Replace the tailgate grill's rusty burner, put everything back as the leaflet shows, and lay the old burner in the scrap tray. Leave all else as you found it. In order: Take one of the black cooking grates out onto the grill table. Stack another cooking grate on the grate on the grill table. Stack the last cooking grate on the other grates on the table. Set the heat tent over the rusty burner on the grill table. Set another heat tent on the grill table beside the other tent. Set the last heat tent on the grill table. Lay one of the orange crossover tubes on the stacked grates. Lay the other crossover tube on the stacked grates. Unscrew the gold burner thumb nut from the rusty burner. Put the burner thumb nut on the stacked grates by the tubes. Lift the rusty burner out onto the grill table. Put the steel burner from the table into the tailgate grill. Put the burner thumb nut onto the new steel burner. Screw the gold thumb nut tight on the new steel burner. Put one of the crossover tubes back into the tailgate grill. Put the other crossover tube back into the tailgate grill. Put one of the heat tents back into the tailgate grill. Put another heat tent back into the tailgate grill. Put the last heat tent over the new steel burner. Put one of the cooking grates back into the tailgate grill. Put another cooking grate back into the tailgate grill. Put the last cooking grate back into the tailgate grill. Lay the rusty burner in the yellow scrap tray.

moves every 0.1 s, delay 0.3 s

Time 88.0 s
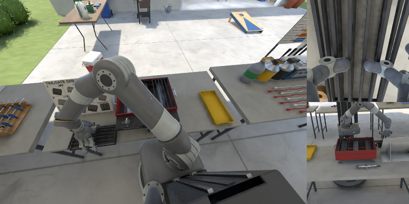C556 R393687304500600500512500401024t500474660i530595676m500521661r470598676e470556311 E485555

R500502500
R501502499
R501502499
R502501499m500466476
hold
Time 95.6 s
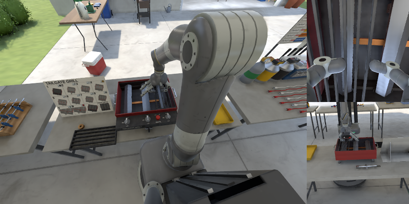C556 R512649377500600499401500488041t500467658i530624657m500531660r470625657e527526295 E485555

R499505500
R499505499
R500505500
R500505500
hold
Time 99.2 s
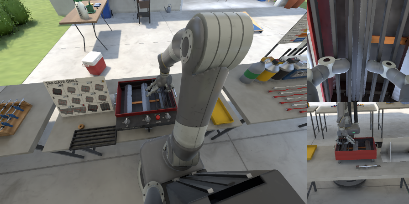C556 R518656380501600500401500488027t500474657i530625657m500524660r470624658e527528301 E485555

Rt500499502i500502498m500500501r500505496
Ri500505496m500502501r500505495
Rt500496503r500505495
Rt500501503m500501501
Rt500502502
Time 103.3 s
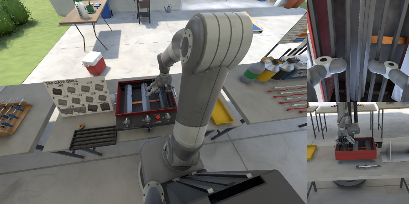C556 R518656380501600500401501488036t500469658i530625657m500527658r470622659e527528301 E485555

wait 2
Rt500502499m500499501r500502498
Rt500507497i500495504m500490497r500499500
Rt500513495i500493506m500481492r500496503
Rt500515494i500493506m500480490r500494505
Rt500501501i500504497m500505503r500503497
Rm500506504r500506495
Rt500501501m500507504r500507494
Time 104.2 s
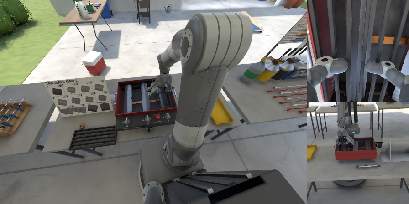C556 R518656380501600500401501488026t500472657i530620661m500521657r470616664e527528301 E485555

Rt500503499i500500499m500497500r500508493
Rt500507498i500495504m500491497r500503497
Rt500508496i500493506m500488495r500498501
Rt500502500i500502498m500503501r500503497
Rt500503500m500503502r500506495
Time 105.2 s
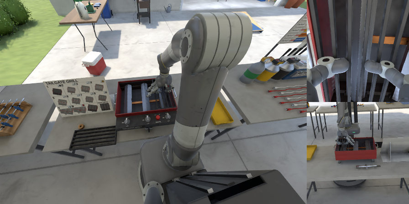C556 R518656380501600500401501488026t500473658i530624657m500522659r470618663e527528301 E485555

Rt500506498i500499501m500495498r500502498
Rt500515493i500496503m500483490r500499501
Rt500522488i500494505m500472481r500495504
Rt500525486i500492506m500468478r500492506
Rt500525486i500492506r500491507
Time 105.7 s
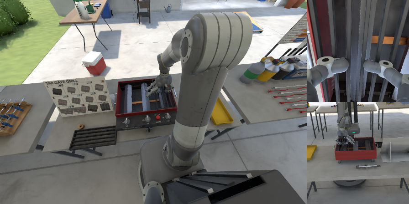C556 R518656380501600500401501488025t500472658i530623658m500520660r470622660e527528301 E485555

Ri500492506r500492506
Ri500492505m500467477r500492505
Ri500492505r500493504
Ri500492505r500494503
Ri500494504r500493504
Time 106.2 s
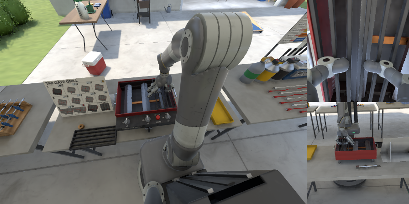C556 R518656380501600500401501488025t500473659i530612666m500520660r470610669e527528301 E485555

Ri500494504r500492504
Ri500493504r500493504
Ri500493504r500495502
Ri500493504r500496502
hold
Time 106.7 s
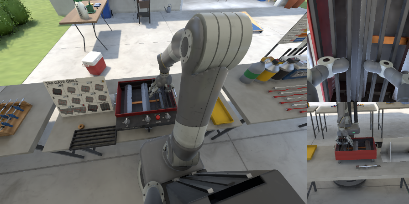C556 R518656380502600500401502488025t500473659i530602673m500520660r470599674e527528301 E485555

R499502499
R499501499
R499500499
hold
R499499499
R499498499
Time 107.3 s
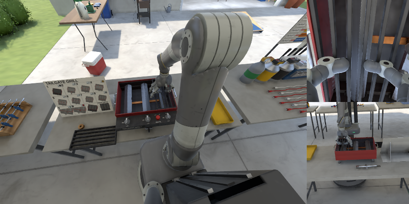C556 R518656380502600500401502488025t500473659i530595676m500521661r470595676e527528300 E485555

hold
R499497499
R500496500
R500496500
R500495500
R500494500
R500493500
R500494500
R500494499
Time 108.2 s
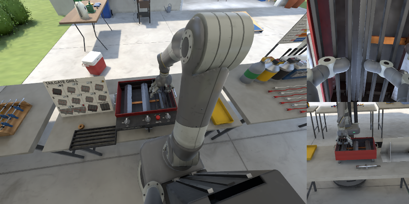C556 R518655380501600500401501488024t500474660i530595676m500521661r470595676e527528300 E485555

R500490500
R500489500
R500491500
R499493500500500501500
R499492500
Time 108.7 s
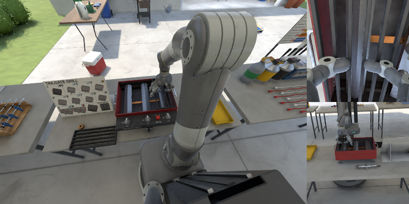C556 R518652380501600500401501488024t500474660i530595676m500521661r470595676e527527298 E485555

R500491500
hold
R500495500
hold
hold
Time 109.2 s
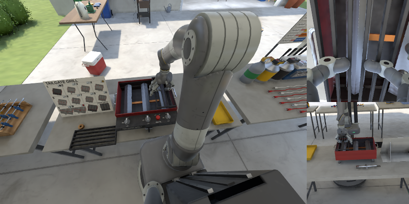C556 R518650380500600500401500488024t500474660i530595676m500521661r470595676e527527297 E485555

hold
R499493499
R497488498
R495486498
R494487498
R487491495
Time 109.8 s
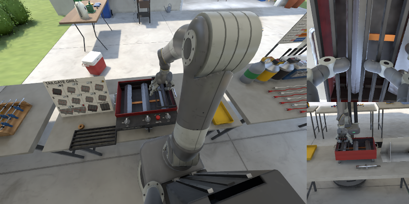C556 R517648380500600499401500488024t500474660i530595676m500521661r470595676e527527295 E485555

R479494492
R475495490
R474496490
R471497487500499500500
R466498485500497501500
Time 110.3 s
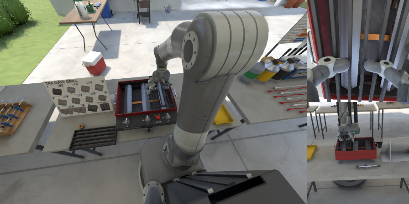C556 R510645377500600500401500488024t500474660i530595676m500521661r470595676e526526292 E485555

R464497485500496501500
R464496486500496500500
R465497486500497500500
R465497485500497501500
R464496485500496501500
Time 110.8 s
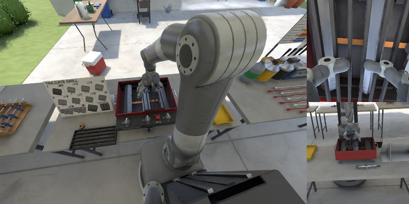C556 R492645370500600500401500484024t500474660i530595677m500521661r470595676e523525290 E485555

R464496485500496500500
R466497480500494500500
R470497475500491501500
R471496473500490501500
R471496474500490500500
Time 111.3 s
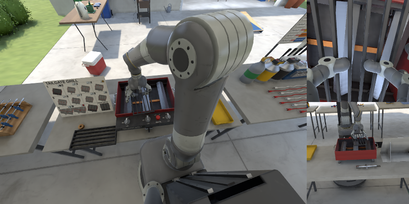C556 R472645362500600499403500477024t500474660i530595676m500521661r470595676e519526290 E485555

R471497475500490500500
R472497474500490501500
R472497474500490501500
R472497475500489500500
R474497478500487500500
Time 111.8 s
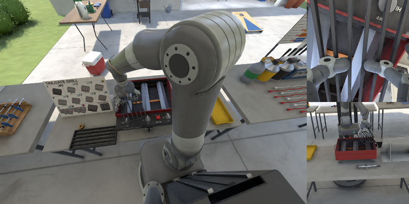C556 R455645347500600500409500458024t500474660i530595676m500521661r470595676e517526288 E485555

R476497480500486501500
R478497480500485501500
R479497480500485500500
R478497480500485500500
R477497481500485500500
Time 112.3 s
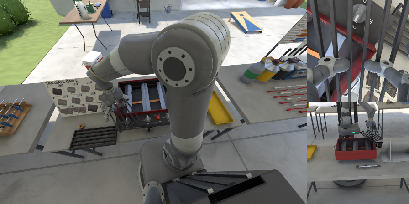C556 R440645335500600500422500438024t500474660i530595676m500521661r470595676e513526289 E485555

R477497480500485501500
R477497480500485501500
R478497480500485500500
R478497481500485500500
R478497480500485501500
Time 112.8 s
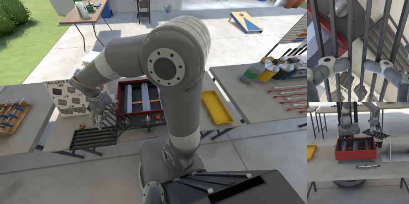C556 R427645324500600500443500418024t500474660i530595676m500521661r470595676e507528292 E485555

R478497480500485501500
R478500483500485500500
R477503487500486500500
R477503489500487501500
R476502488500486501500
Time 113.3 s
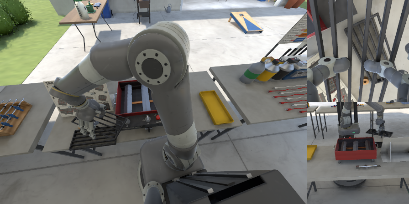C556 R414645313500600500470500405024t500474660i530595676m500521661r470595676e500531296 E485555

R477502489500486501500
R477503490500486501500
R477503490500486500500
R479505490500488500500
R486513493500493501500
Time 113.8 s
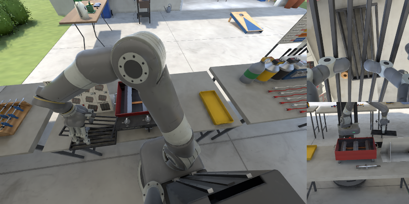C556 R401649307501600500497500400024t500474660i530595676m500521661r470595676e490537301 E485555

R496521498
R500525499500500501500
R499527499
R499527500
R500527500t500524484r500499500
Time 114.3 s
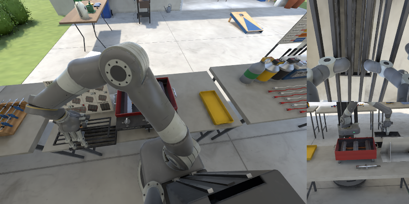C556 R393658303501600500512500401024t500474660i530595676m500521661r470595676e481544305 E485555

R501526499
R501526499
R501525500
R500523500
R500514500
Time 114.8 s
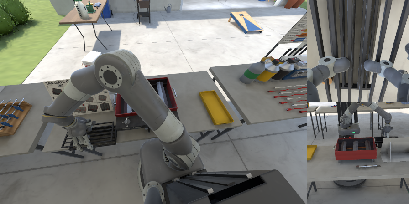C556 R393675303500600500512500401024t500474660i530595676m500521661r470594677e474550308 E485555

R501505500
R501501500
R500501500
R500502500
R501501500
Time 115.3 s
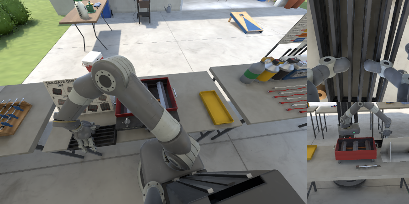C556 R393686303500600500512500401024t500474660i530595676m500521661r470594677e470554310 E485555

R502499500
R501498500
hold
hold
R500500500
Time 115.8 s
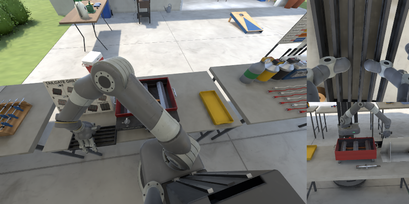C556 R393687303500600500512500401024t500474660i530595676m500521662r470594677e469555310 E485555

R500502500
hold
R500502500
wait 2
R500504501t500513493m500480490
R500503501t500499500m500499500
R500502501500500499500t500498500m500501500
R501501501t500497500m500503500
R501500501t500495500m500504500
R501499501t500498500m500502500
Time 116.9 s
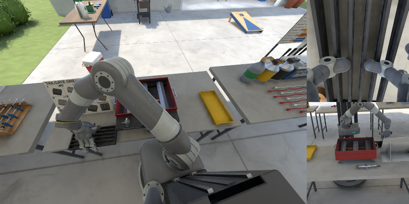C556 R392688303500600500512500401025t500474659i530595676m500522662r470594677e469556310 E485555

R500496500t500493500i500511494m500507500r500511494
R500492500t500496499i500517491m500504499r500517491
R501490500i500519489m500505499r500517491
R501488500t500500499i500516489m500502499r500516490
R502479500500501500500t500495500i500511491m500506500r500514489
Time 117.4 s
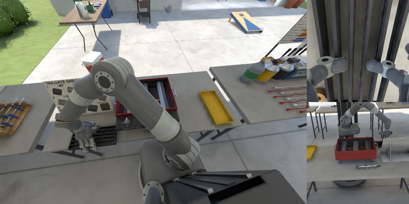C556 R393687304501600500512500401035t500469659i530600674m500527662r470599674e470555310 E485555

R504469501500503500500t500498500i500510492m500503500r500511491
R505464502500503500500t500494505i500507494m500510509r500508494
R504466503500503500500t500492509
R502480502
R501494501i500503497
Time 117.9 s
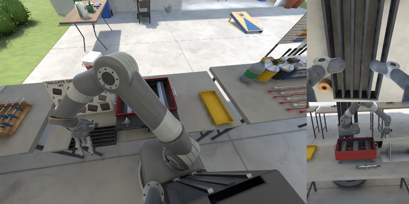C556 R394674304500600500509500400045t500465658i530622659m500533661r470622659e476548308 E485555

hold
hold
Rt500502498
Rt500494503i500499501m500507504r500496504
Rt500478509i500488508m500522509r500485511
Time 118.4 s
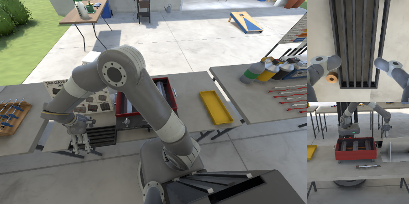C556 R395667305500600500507500400061t500457668i530622660m500541669r470624657e479545306 E485555

Rt500464511i500482513m500536510r500474517
Rt500457505i500477514m500535505r500471517
Ri500479511m500529500
Rm500516498r500489505
Rt500493498
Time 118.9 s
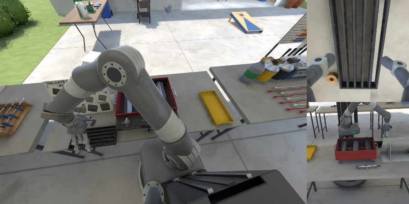C556 R395667305500600500507500400114t500432678i530609669m500569680r470606670e479546307 E485555

hold
R502498501500501500500t500502499i500495500m500497500r500496500
R510488506500507500500t500507503i500495502m500496502r500495502
R519477512500513500500t500503500i500497500m500497500r500497500
R523470514500515500500t500504500i500496500m500496500r500496500
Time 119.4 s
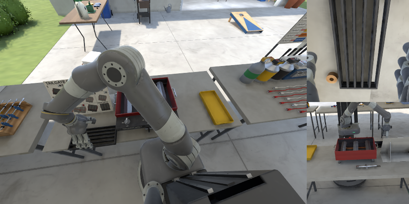C556 R395667305500600500507500400153t500408676i530591678m500590678r470590678e479545306 E485555

R523470513499515499500t500502499i500497499m500493499
R522472512499515499500t500502499i500497499m500497499r500497499
R523473513500515499500t500506499i500496499m500497499r500496499
R524473513500515499500t500508500i500495500m500496500r500496500
R524474514500515499500t500506500i500495500r500495500
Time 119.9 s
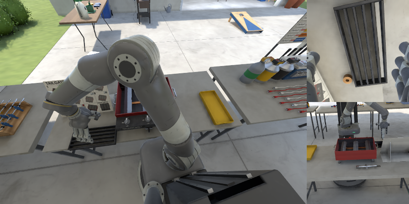C556 R405654311500600500482500402144t500414677i530584678m500582679r470584679e493536301 E485555

R526484518500516499500t500501500i500495500m500495500r500495500
R528495522500516500500t500504499i500495500m500496500r500495500
R529500524500517500500t500506499i500495500m500496500r500495500
R529500524500517499500i500495500m500496500r500495500
R530500524500516499500t500502500i500495500m500496500r500495500
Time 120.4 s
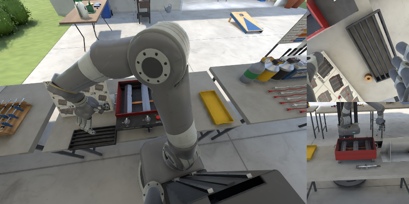C556 R419642320500600500454500411132t500421677i530576678m500576678r470576678e506529293 E485555

R530500524500516499500t500504500i500495500m500496500r500495500
R530499524500517500500t500501500i500495500m500496500r500495500
R530499523500517500500t500506500i500495500m500496500r500495500
R531500523500517499500t500502500i500495500m500496500r500495500
R532502524500517499500t500507500i500494500m500495500r500495500
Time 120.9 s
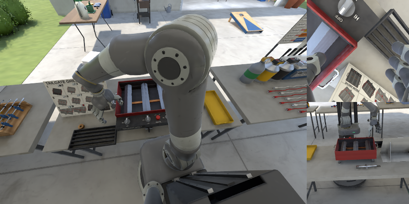C556 R436642333500600500428500431120t500427676i530569678m500571678r470569678e513526289 E485555

R532501525500516500500t500503500i500495500m500495500r500495500
R531501524500516500500t500507500i500494500m500495500r500495500
R531500524500517499500t500502500m500495500r500495500
R531499524500517499500t500506500i500495500m500495500r500495500
R531499524501516500500t500503500i500496500m500495500r500495500
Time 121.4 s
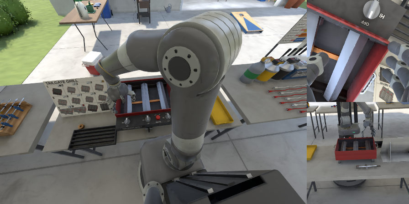C556 R454642346500600499409499458108t500433676i530562678m500564678r470562678e517525287 E485555

R531500525501515500500t500504500i500496500m500495500
R526506525500510499500t500503500m500495500
R521514524t500504500i500498500m500496500r500498500
R519517525t500504500
R520516526t500505500i500498500m500498500r500498500
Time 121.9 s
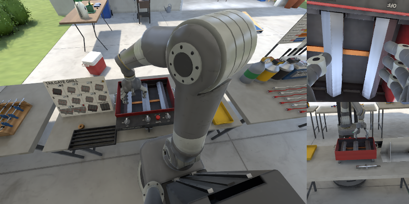C556 R471643360500600500401500487096t500438676i530556678m500557678r470556678e520526290 E485555

R520515526t500504500
R518514524t500505500i500497500m500497500r500497500
R511509515t500512500i500493500m500492500r500492500
Rt500503500i500498500m500498500r500498500
Rt500499500i500502500m500502500r500502500
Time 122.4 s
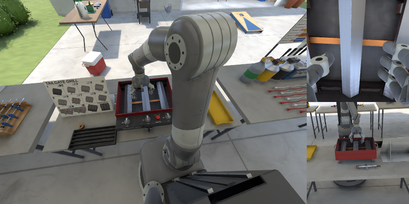C556 R482651374500600499401500488088t500443676i530553678m500554678r470554678e520529301 E485555

Rm500504500r500504500
hold
R500501500t500499500i500500501m500499500r500499500
R499508500i500499500m500499500r500499500
R499515500i500499500m500499500
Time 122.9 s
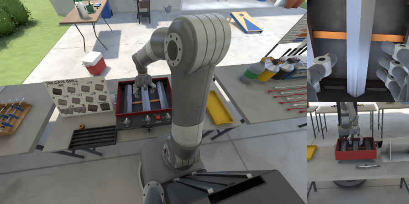C556 R483653376500600499401500488083t500446676i530552678m500552678r470552678e520529302 E485555

R499517499t500505500i500498500m500498500r500498500
R499516499t500502500i500498500
R500513499t500506500i500497500m500497500r500497500
R500510499t500501500i500498500m500499500r500499500
R500508499i500499500m500499500r500499500
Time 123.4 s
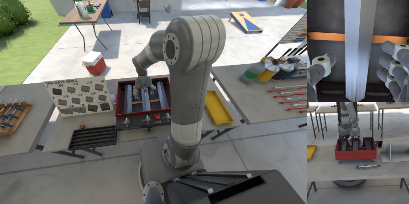C556 R483659376501600499401500488081t500447676i530552678m500551678r470551678e519531306 E485555

R501507499t500499500
R501505500
hold
hold
hold
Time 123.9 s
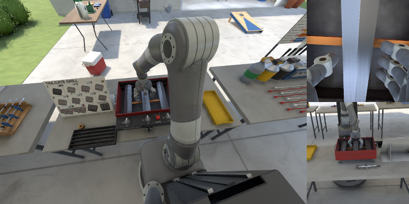C556 R483664376501600499401500488077t500449676i530550678m500550678r470550678e518532309 E485555

Rt500508500i500492500m500492500r500492500
Rt500512500i500488500m500488500r500488500
Rt500512500i500488500m500488500r500488500
Rt500512500i500488500m500488500r500488500
Rt500502500i500499500m500499500r500499500
Rt500505498i500498499m500498499r500499499
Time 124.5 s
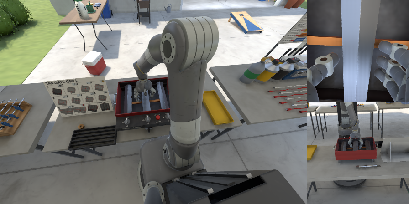C556 R483665376500600500401500488063t500456676i530542678m500542678r470542678e518532309 E485555

Rt500511497i500496499m500496499r500497499
Rt500515496i500493498m500493498r500494498
Rt500513497r500493499
Rt500514497i500491499m500491499r500491499
Rr500492499
Ri500492499
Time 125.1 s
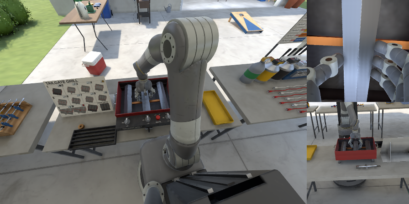C556 R483665376500600500401500488051t500462675i530537678m500537678r470537677e518532309 E485555

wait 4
R500498500
R500497500
R500496500
R500496499
R500497499
R500497500
